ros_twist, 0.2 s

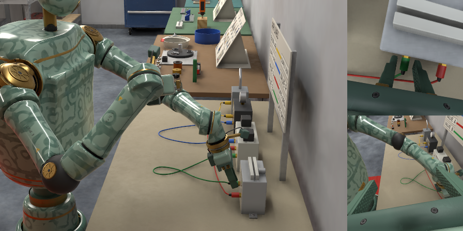R 429 -128 390, -14 91 -40, 97 21 13, 110. L 623 40 54, 37 7 -93, 20 -98 0, 30. Base. Camera 819 -1400 851, -24 90 -37, 97 26 0

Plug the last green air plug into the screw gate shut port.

right_twist: {linear: {x: 0.000, y: 0.000, z: 0.000}, angular: {x: 0.00, y: 0.00, z: 0.00}}
right_gripper: {position: 0.110}
left_twist: {linear: {x: -0.025, y: -0.007, z: 0.071}, angular: {x: 0.00, y: 0.00, z: 0.00}}
left_gripper: {position: 0.032}
cmd_vel: {linear: {x: 0.000, y: 0.000}, angular: {z: 0.00}}
